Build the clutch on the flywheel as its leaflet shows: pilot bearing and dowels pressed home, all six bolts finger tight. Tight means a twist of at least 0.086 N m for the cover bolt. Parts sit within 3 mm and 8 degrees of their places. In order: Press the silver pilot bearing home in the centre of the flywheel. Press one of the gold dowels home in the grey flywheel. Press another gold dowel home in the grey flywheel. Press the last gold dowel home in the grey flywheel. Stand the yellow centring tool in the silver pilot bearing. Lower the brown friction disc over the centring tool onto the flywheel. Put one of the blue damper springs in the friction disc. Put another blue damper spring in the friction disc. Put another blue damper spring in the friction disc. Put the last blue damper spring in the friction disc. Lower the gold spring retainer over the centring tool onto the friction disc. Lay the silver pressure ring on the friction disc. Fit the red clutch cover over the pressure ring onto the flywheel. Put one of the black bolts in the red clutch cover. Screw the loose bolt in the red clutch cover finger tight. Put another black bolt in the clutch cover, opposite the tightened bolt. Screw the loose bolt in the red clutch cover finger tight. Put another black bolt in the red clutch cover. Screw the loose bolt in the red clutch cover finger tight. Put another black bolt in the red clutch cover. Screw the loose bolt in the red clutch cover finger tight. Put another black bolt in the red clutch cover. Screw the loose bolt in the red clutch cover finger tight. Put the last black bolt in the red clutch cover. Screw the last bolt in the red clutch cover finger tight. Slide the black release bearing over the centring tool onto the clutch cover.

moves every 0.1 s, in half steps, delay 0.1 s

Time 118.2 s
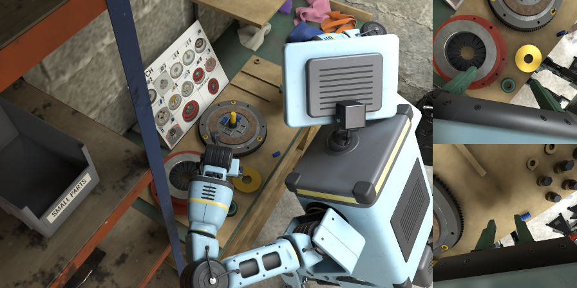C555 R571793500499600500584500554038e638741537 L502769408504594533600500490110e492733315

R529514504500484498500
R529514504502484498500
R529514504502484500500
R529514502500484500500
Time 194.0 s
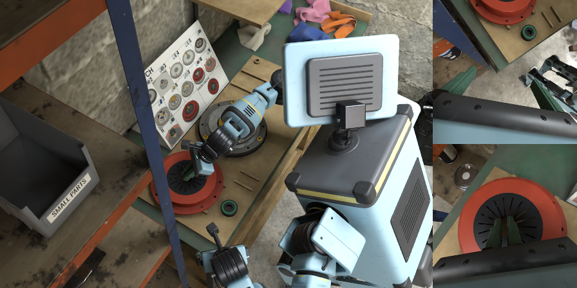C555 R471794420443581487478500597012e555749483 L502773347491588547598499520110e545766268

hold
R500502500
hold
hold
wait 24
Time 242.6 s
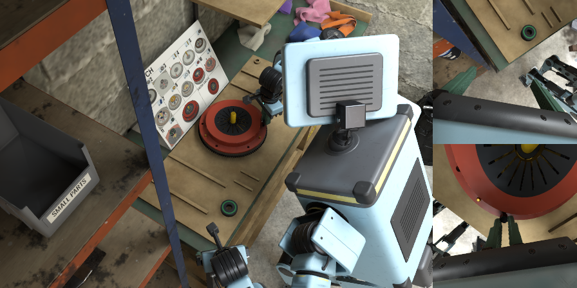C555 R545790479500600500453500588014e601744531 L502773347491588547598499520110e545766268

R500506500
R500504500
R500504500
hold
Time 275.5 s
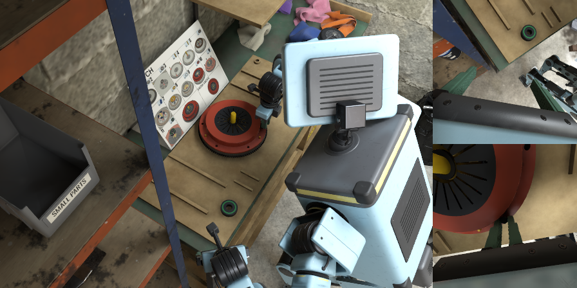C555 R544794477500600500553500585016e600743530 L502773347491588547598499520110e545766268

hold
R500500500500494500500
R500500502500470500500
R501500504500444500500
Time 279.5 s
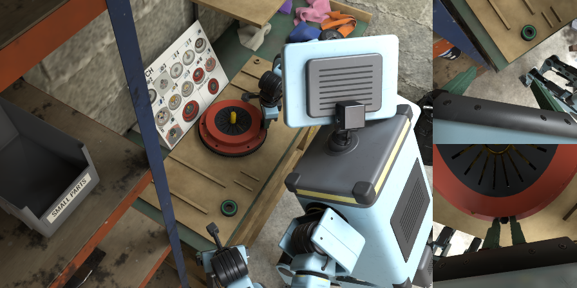C555 R545794478499600500480500598021e601745531 L502773347491588547598499520110e545766268

R498500502500462500500
hold
R500500500
hold
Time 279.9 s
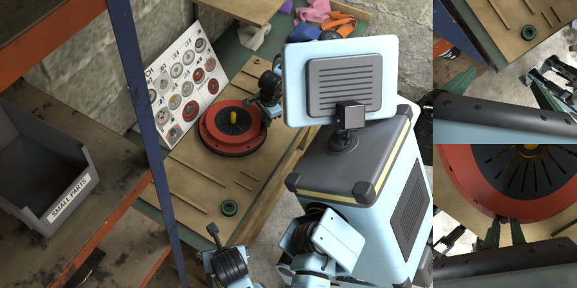C555 R544794479500600500453500588021e601747531 L502773347491588547598499520110e545766268

R500500500500500500479
hold
hold
hold
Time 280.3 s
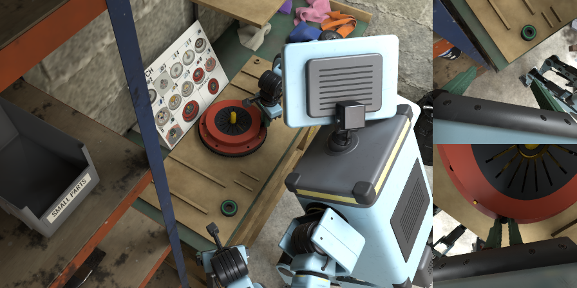C555 R545794479500600500453500588014e601747531 L502773347491588547598499520110e545766268

R500500500500516500500e502490500
R502500500500544500500
R502500498500564500500
R501500496500572500500
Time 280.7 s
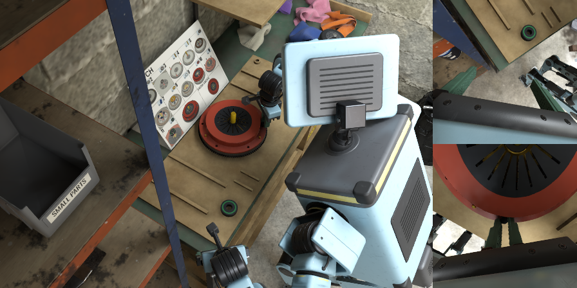C555 R545794478500600500472500596014e601745531 L502773347491588547598499520110e545766268

R501500496500574500500
R501500496500574500500e497488496
R499500496500572500500e497486496
R499500496500566500500
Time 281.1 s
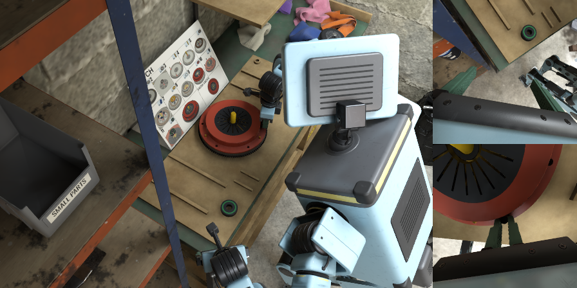C555 R545795477499600500526500597014e601744531 L502773347491588547598499520110e546766268

R499500496500550500500
R500500498500524500500
hold
hold
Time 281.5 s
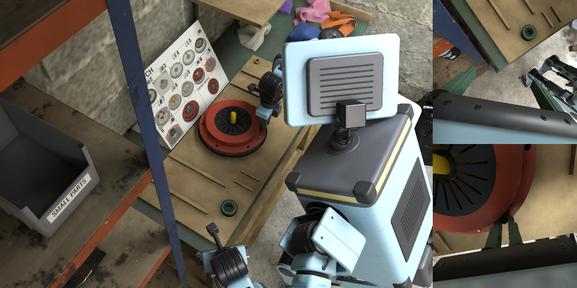C555 R544795477499600500553500585014e600743531 L502773347491588547598499520110e546765268

R500500500500500500514
R500500500500500500507
R500500500500494500500
R500500502500470500500
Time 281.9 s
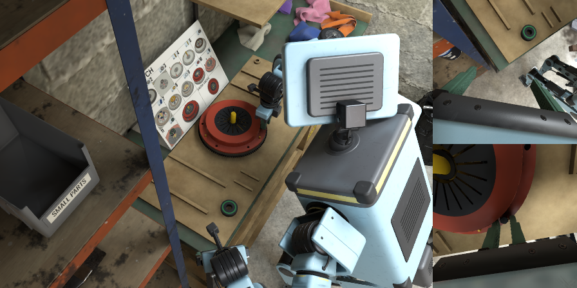C555 R544795477499600500553500585021e600743531 L502773347491588547598499520110e546765268

R500500502500444500500
R501500504500430500500
R501500504500428500500e502502502
R501500504500428500500e502502502
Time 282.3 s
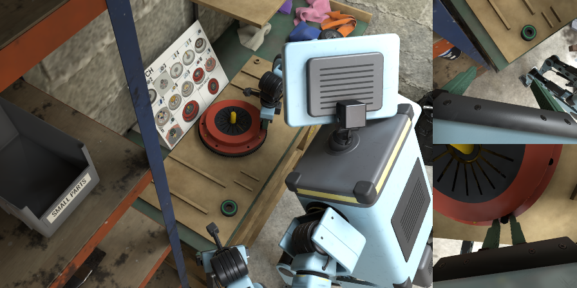C555 R545795478500600500514500599021e600745531 L502773347491588547598499520110e546765268

R501500504500426500500e502504502
R499500506500430500500e502504502
R499500506500438500500
R500500502502462500500
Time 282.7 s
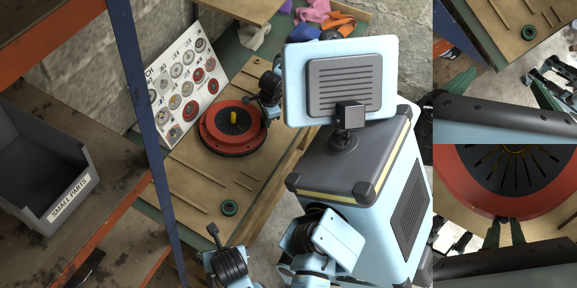C555 R545795479499600500463500593021e601745531 L502773347491588547598499520110e545766268

R500500500
hold
hold
R500500500500500500479
hold
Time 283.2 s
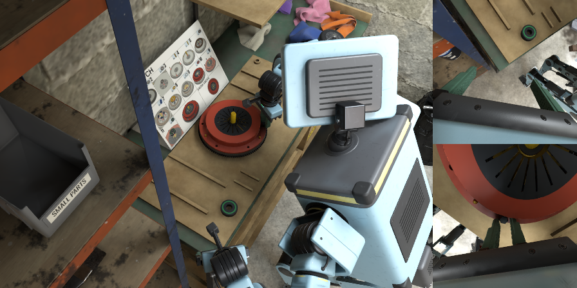C555 R545795479500600500453500588021e601746531 L502773347491588547598499520110e545766268

hold
hold
R500500500500516500500
R502500498500544500500
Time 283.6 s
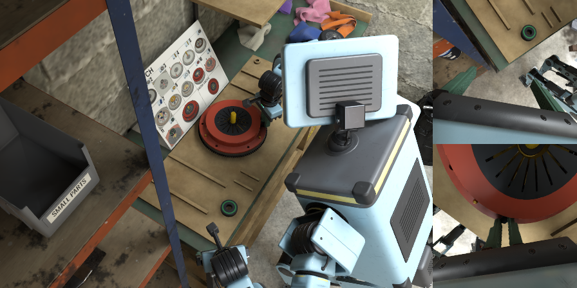C555 R545795479500600500452500588014e601746531 L502773347491588547598499520110e545766269

R501500496500566500500
R501498496500574500500e500490498
R501498496500574500500e500488500
R499498494500574500500e500490498
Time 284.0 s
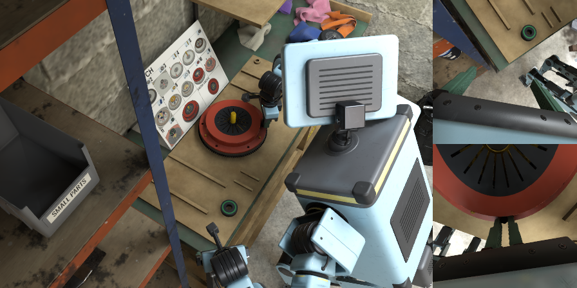C555 R545795478500600500493500600014e601745531 L502773347491588547598499520110e545766268

R499498494500572500500e498494498
R497498496500566500500e500492500
R497498496500550500500
R500498498500524500500
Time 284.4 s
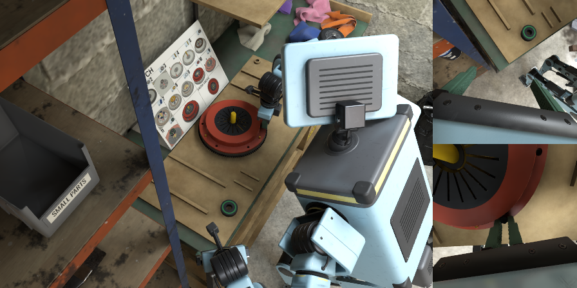C555 R545795477500600500543500590014e600743530 L502773347491588547598499520110e545766268

R500498500500506500514
R500498500500500500507
hold
hold
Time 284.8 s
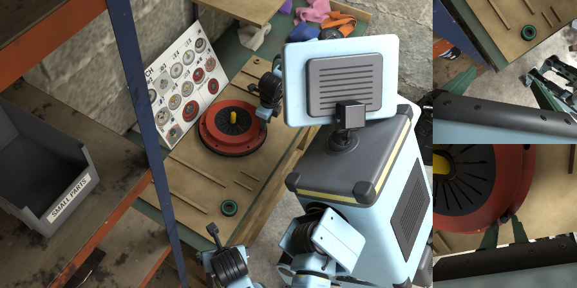C555 R544794477500600500553500585025e600743530 L502773347491588547598499520110e545766268

R500500500500484500500
R500500502500456500500
R501500504500434500500
R501500504500428500500e505504503
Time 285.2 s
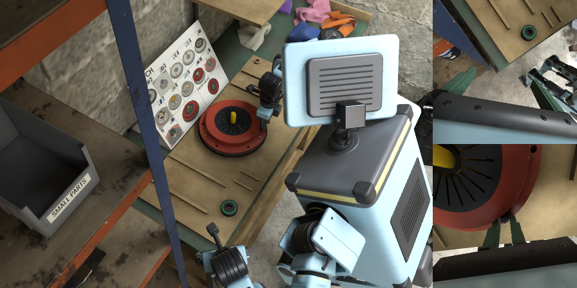C555 R545794477500600501540499592021e600743530 L502773347491588547598499520110e545766268

R501500504500426500500e505502503
R499500504500426500500e505502503
R499502504500428500500
R499500504500434500500
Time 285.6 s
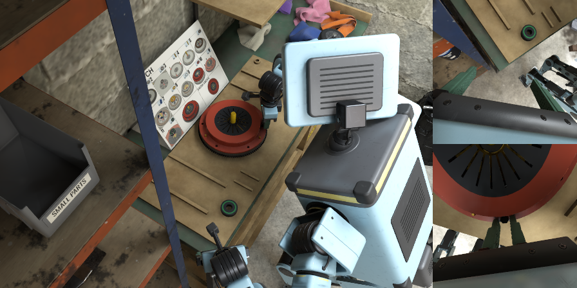C555 R545794478500600500486500599021e601744531 L502773347491588547598499520110e546765268

R501500504500452500500
R500498502500476500500
R500500500
hold
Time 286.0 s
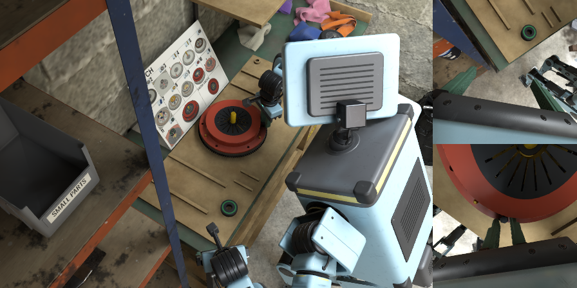C555 R545794479500600500453500588021e601746531 L502773347491588547598499520110e546765268

R500502500500500500479
R500500500
hold
hold
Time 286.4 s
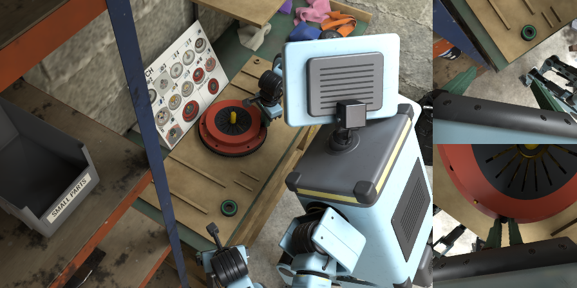C555 R545794479500600500453500588014e601746531 L502773347491588547598499520110e546765268

R500500500500506500500
R502500498500530500500
R501500496500556500500
R501500496500570500500e498490498
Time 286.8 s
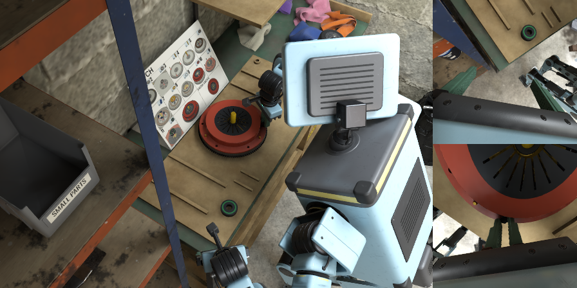C555 R545794479500600500461500592014e601746531 L502773347491588547598499520110e546765268

R499500494500572500500e497488496
R499500494500574500500e498490498
R497500496500574500500
R497500496500570500500
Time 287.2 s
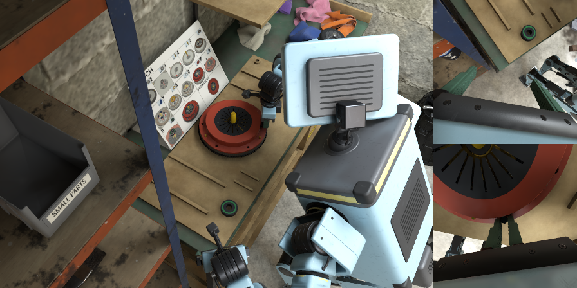C555 R545794478500600500513500599014e600744531 L502773347491588547598500520110e545766268

R497500496500560500500
R498500498500536500500
hold
hold
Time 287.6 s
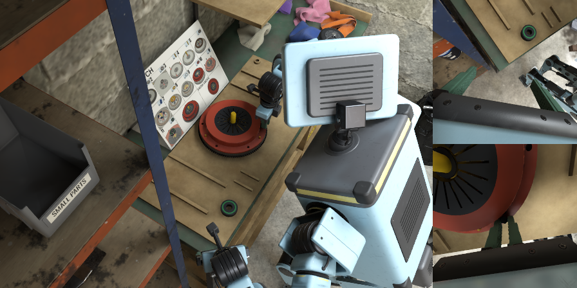C555 R544794477500600500552500585014e600743530 L502773347491588547598499520110e545766268

R500500500500500500514
R500500500500500500507
hold
hold
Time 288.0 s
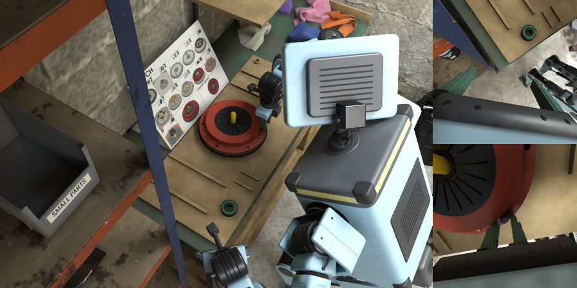C555 R544794477500600500553500585021e600743530 L502773347491588547598499520110e545766268

R500500500500496500500
R500500502500470500500
R501500504500444500500e505500503
R501500506500430500500e505500503
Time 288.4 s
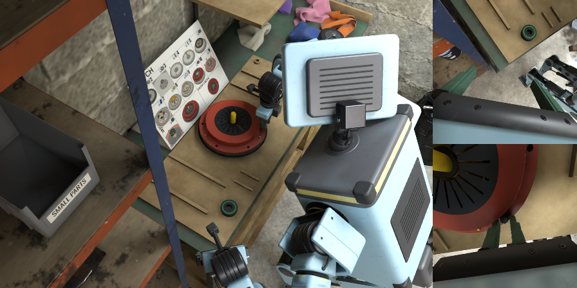C555 R544794477500600500545500589021e600744530 L502773347491588547598499520110e545766268

R501500506500426500500e505504503
R501500504500426500500e502508502
R500500502500428500500e503508504
R500500502500432500500e502504502
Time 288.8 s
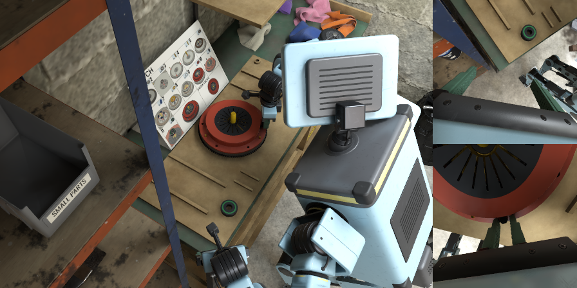C555 R545794478500600500493500600021e601744531 L502773347491588547598499520110e545766268

R498502502500438500500
R498500502500462500500
hold
hold
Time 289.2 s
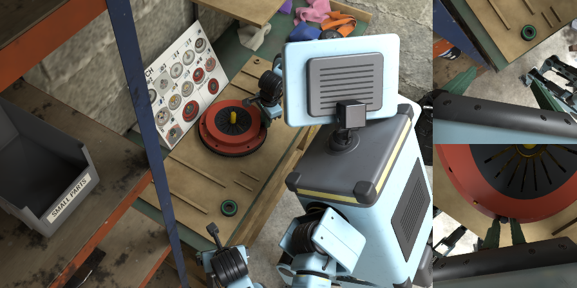C555 R545795479500600500453500588021e601746531 L502773347491588547598499520110e546766268

hold
R500500500500500500479
hold
hold
hold
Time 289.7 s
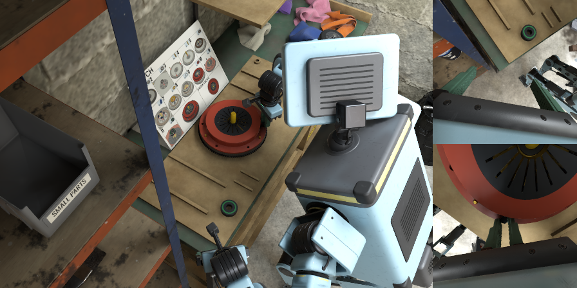C555 R545794479500600500453500588014e601746531 L502773347491588547598499520110e546766268

R500500498500516500500
R500500498500544500500
R499500496500564500500
R499500496500572500500
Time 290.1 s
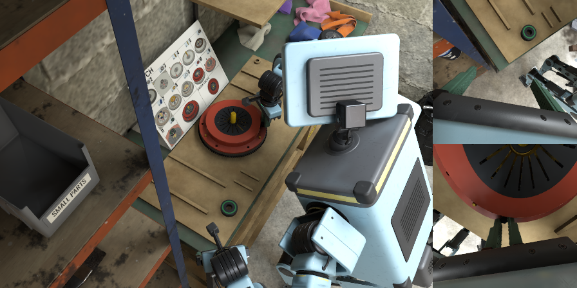C555 R545794479500600500466500594014e601746531 L502773347491588547598499520110e546766268

R499500496500574500500e500490500
R499500494500576500500e500486498
R499500496500572500500e498490498
R499500496500566500500e498492498
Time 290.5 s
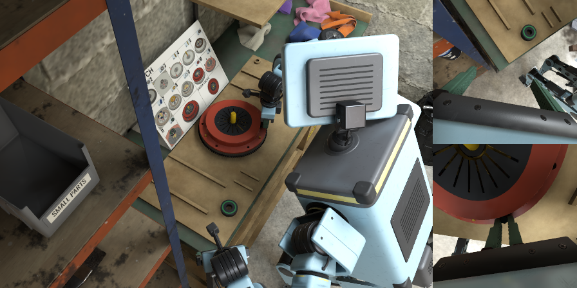C555 R545794478500600500520500598014e600744531 L502773347491588547598499520110e545766268

R499500496500550500500
R500500498500526500500
R500500500500506500514
R500500500500500500507
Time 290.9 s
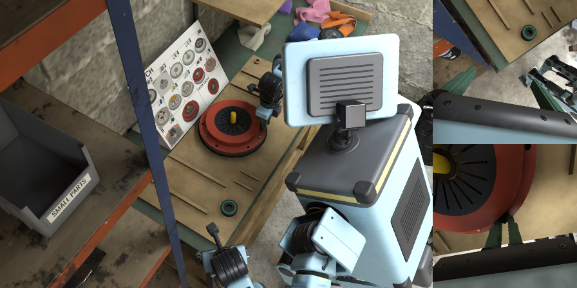C555 R544794477500600500553500585014e600743530 L502773347491588547598499520110e546766268

hold
hold
hold
hold
R500500500500484500500
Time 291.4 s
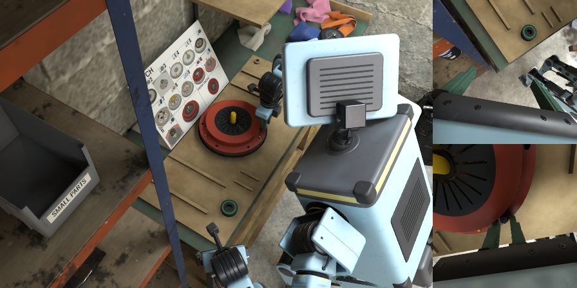C555 R544794477500600500553500585021e600743530 L502773347491588547598499520110e546766268

R500500502500456500500
R501500504500436500500
R501500504500428500500
R501500504500426500500e502502502
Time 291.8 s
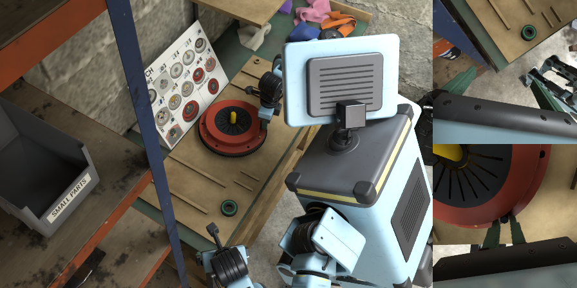C555 R545794477500600500528500596021e600744531 L502773347491588547598499520110e546766268

R499500504500424500500e505500503
R499500504500428500500
R499500504500432500500
R499500504500450500500
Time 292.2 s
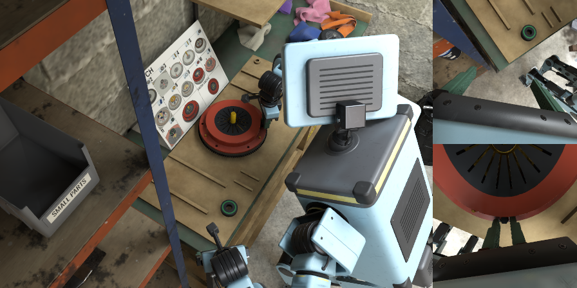C555 R545794478500600500474500597021e601745531 L502773347491588547598499520110e545766268

R498500502500476500500
hold
hold
R500500500500500500479
